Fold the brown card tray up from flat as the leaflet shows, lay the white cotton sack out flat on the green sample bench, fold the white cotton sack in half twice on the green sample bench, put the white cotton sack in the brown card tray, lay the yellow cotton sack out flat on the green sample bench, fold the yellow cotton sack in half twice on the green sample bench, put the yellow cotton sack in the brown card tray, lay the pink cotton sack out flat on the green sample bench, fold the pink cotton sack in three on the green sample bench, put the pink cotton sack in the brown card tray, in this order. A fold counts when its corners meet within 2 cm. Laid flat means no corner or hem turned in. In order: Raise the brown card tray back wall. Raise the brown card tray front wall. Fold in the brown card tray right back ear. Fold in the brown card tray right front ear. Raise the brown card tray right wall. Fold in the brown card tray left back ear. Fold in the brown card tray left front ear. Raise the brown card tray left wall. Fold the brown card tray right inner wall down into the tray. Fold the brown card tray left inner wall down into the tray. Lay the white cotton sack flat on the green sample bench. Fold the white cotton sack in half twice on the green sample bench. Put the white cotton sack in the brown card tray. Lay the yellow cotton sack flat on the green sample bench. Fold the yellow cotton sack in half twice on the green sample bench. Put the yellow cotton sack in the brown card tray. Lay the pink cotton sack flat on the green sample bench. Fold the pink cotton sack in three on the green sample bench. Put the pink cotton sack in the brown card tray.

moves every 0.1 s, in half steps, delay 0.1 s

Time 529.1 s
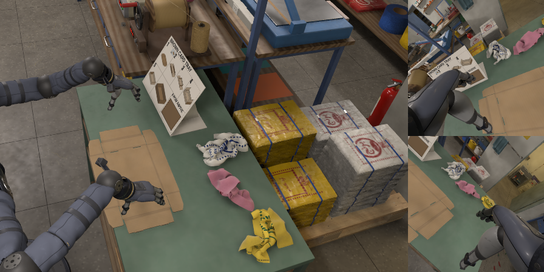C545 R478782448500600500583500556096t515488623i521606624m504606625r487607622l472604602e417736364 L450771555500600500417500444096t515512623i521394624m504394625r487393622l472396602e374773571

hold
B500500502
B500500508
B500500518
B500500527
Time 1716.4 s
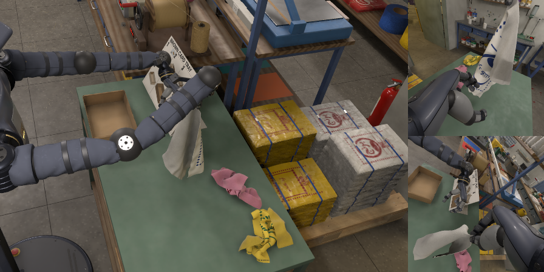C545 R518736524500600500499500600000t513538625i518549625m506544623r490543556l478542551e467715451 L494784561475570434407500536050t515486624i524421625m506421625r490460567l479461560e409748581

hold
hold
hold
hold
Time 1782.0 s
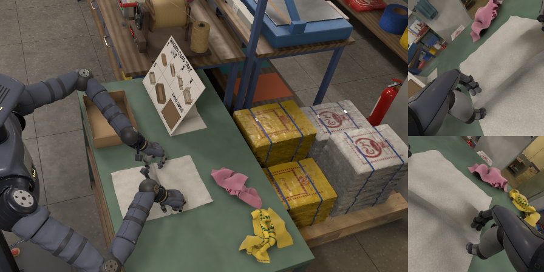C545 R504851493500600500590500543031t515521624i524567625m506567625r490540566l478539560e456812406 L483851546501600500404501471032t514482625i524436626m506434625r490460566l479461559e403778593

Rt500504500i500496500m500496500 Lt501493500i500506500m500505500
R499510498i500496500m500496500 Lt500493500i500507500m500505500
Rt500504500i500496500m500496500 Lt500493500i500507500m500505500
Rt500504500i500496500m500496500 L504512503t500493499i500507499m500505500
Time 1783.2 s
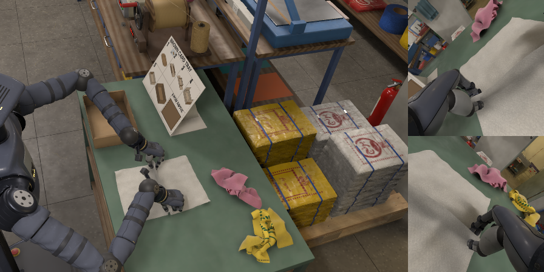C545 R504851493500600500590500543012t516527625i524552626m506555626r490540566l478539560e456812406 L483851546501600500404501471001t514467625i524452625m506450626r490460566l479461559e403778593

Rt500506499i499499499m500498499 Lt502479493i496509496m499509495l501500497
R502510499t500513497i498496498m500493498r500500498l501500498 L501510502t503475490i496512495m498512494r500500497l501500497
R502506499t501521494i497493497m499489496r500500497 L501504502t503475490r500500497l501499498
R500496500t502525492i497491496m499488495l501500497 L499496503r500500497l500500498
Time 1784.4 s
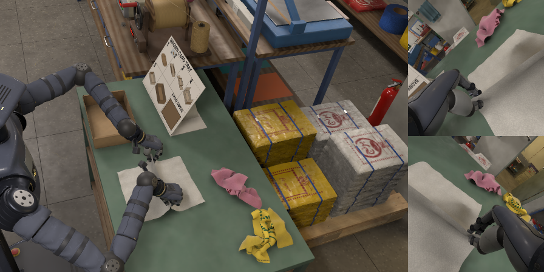C545 R502840492500600500590500543000t516535623i526547624m505550624r490540559l479540553e457808405 L481840546501600500404501471000t515466625i526454624m508450626r491459557l479459551e401773595

Rt501522492i494490496r499501499 L499500498r499498499
Rl500501499
Rt501523492m499490495r499501499
Rr500502499 L499502498
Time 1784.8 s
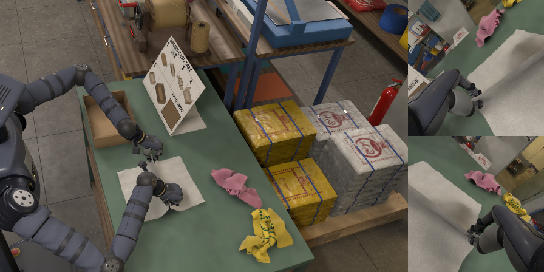C545 R502840492500600500590500543000t516535624i525547625m506549624r490542557l478541551e457808405 L481840545501600500404501471000t515466625i526454624m508450626r490457556l478458551e401773595

Ri495489495
hold
hold
hold
R495482498499498503500 L495482498499502503500e497480504
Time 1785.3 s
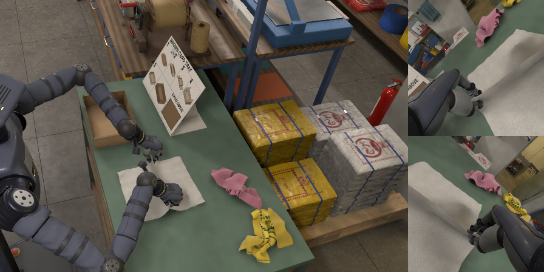C545 R502840492500600500590500543000t516536624i526547625m502547624r490543556l478542551e457808405 L481840545501600500404501471000t515466625i526454624m508450626r490457556l478458551e401773595

R488462495 L489462497
R482440491499496503500 L482438496497504504500
R476426488498492505500 L475426495496506506500
R473418487498492505500 L472418494497508508500
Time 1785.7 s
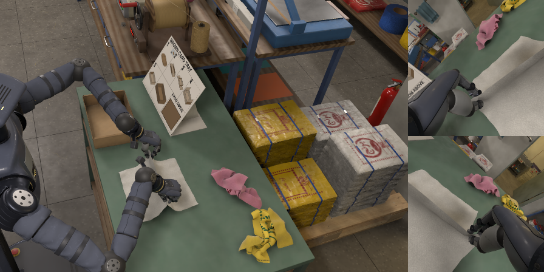C545 R499830491497600499589503545000t516536624i526547625m502547624r490543556l478542551e459805405 L478830544499600499404498473000t515466625i526454624m508450626r490457556l478458551e400768596

R470420486496494506500 L469420491497506508500e485452505
R464426482497496508500e514462497 L461426486497504508500
R453432479497498508500t502522491e512462492 L453432483497502508500
R448434477496500509500e510468497 L448436482497500508500
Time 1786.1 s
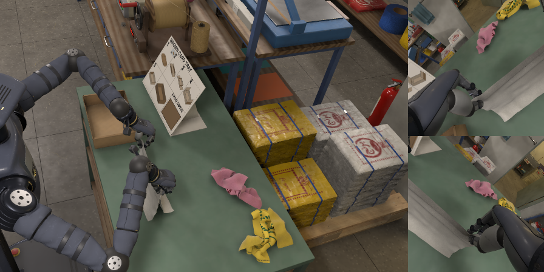C545 R491813487493600498587507548000t516536624i526547625m502547624r490543556l478542551e462798404 L470813542493600497403493478000t515466625i526454624m508450626r490457556l478458551e396758598

R445438476496500509500e511460499 L445438481498500510500
R443444477496500509500e511442486 L441446481497500511500
R439456473495500512500e506434477 L436456476495500512500
R431470470494500514500e501436470 L430470473494500514500
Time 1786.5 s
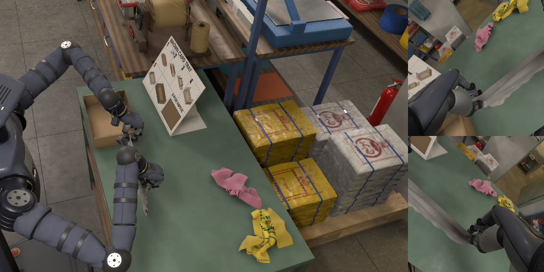C545 R479801483487599495586514548000t516536624i526547625m502547624r490543556l478542551e464788402 L458801537487599495403486478000t515465625i526454624m508450626r490457556l478458551e392751599

R426484468493500517500e495434464 L425484471493500517500
R423492468492500520500e492438466 L422492470494500519500
R421494468492500520500e490444467 L422494470494500519500
R424498469492500520500e492460475 L422498470493500522500
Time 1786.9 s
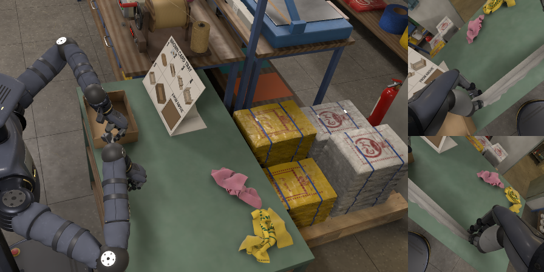C545 R462797476475596490584527547000t516536624i526547625m502547624r490543556l478542551e463775395 L441797530475596490406474479000t515465625i526454624m508450626r490457556l478458551e389747600

R424504469491502522500e492480484 L422504470491500522500e497496499
R423510468490500525500e496494488 L423510472490500525500
R426512468490500525500 L426512473490500525500
R438510475491500522500 L439510477493500522500
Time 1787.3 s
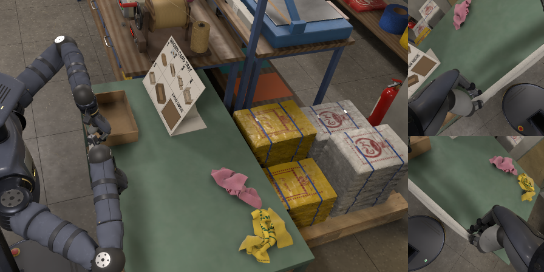C545 R444798469460590485579542545000t516536624i526547625m502547624r490543556l478542551e461769391 L423798524460590485411458481000t515465625i526454624m508450626r490457556l478458551e388746601

R455506482493500517500 L455508482495500516500
R478504491 L476504492496500509500
hold
hold
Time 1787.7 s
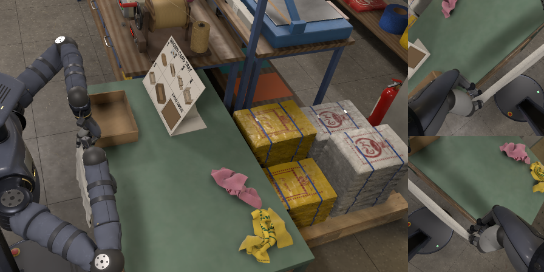C545 R436799466452586482574551543000t516536624i526547625m502547624r490543556l478542551e461770390 L415799521452586482416449483000t515465625i526454624m508450626r490457556l478458551e388747601

hold
hold
L500502500
hold
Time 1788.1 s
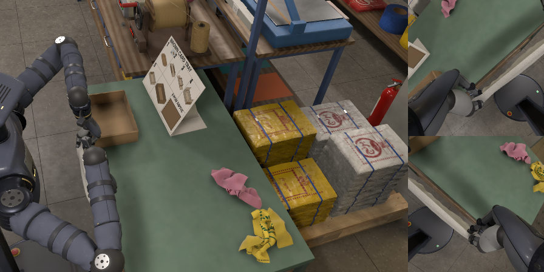C545 R436799466452586482574551543000t516536624i526547625m502547624r490543556l478542551e461770390 L415799521452586482416449483000t515465625i526454624m508450626r490457556l478458551e388747601

hold
hold
hold
hold
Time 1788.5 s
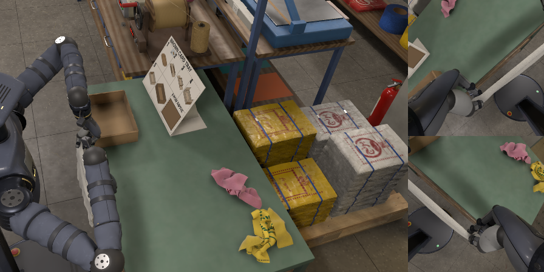C545 R436799466452586482574551543000t516536624i526547625m502547624r490543556l478542551e461770390 L415799521452586482416449483000t515465625i526454624m508450626r490457556l478458551e388747601

hold
hold
hold
hold
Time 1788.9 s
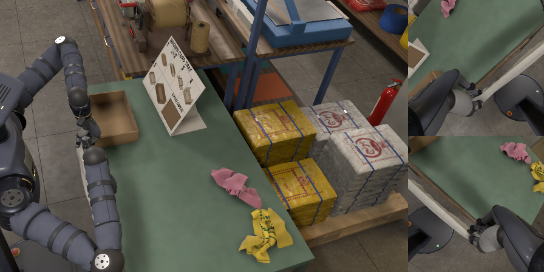C545 R436799466452586482574551543000t516536624i526547625m502547624r490543556l478542551e461770390 L415799521452586482416449483000t515465625i526454624m508450626r490457556l478458551e388747601

hold
hold
hold
hold
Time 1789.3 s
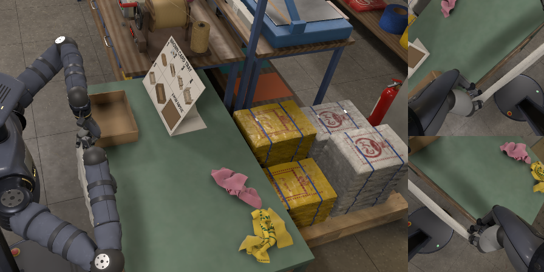C545 R436799466452586482574551543000t516536624i526547625m502547624r490543556l478542551e461770390 L415799520452586482416449483000t515465625i526454624m508450626r490457556l478458551e388747601

hold
hold
hold
hold
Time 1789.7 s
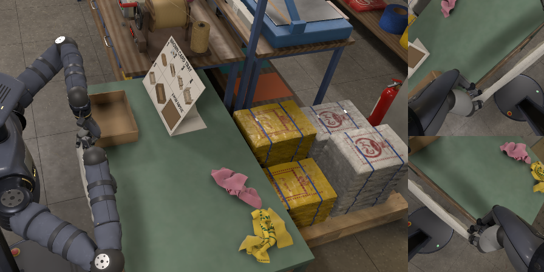C545 R436799466452586482574551543000t516536624i526547625m502547624r490543556l478542551e461770390 L415799521452586482416449483000t515465625i526454624m508450626r490457556l478458551e388747601

hold
hold
hold
hold
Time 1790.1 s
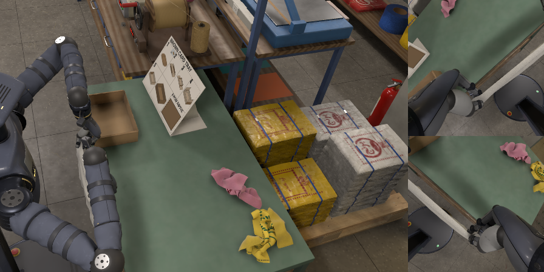C545 R436799466452586482574551543000t516536624i526547625m502547624r490543556l478542551e461770390 L415799520452586482416449483000t515465625i526454624m508450626r490457556l478458551e388747601

hold
hold
hold
hold
